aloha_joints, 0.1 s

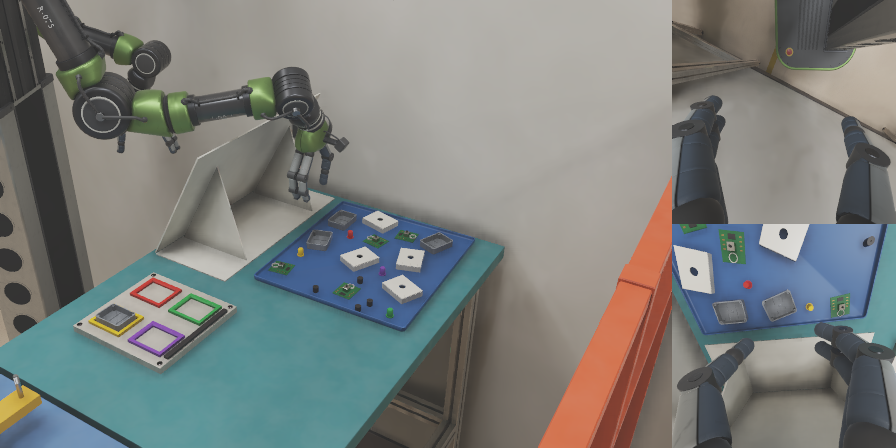R joints -13 13 85 32 -75 126, 562 -56 1005, -1 -1 -100, -42 -91 1, 67, tips 0 -43 146, 12 41 147, -12 42 147. L joints -4 -49 124 0 -108 -1, 100 220 945, 12 -1 -99, -99 9 -12, 126, tips 0 75 145, 12 -74 147, -12 -74 147. Torso joints 832. Base. Camera 754 -1384 1695, -9 86 -50, 99 11 1
[-0.077, -0.858, 2.168, -0.006, -1.885, -0.011, 1.00, 0.000, 0.075, 0.145, 0.012, -0.074, 0.147, -0.012, -0.074, 0.147, -0.221, 0.229, 1.487, 0.551, -1.304, 2.191, 0.53, 0.000, -0.043, 0.146, 0.012, 0.041, 0.147, -0.012, 0.042, 0.147, 0.832, 0.000, 0.000, 0.000]

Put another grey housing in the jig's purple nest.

[-0.076, -0.858, 2.168, -0.006, -1.885, -0.011, 1.00, 0.000, 0.075, 0.145, 0.012, -0.074, 0.147, -0.012, -0.074, 0.147, -0.318, 0.374, 1.174, 0.558, -1.106, 2.171, 0.54, 0.000, -0.043, 0.146, 0.012, 0.041, 0.147, -0.012, 0.042, 0.147, 0.832, 0.000, 0.000, 0.000]
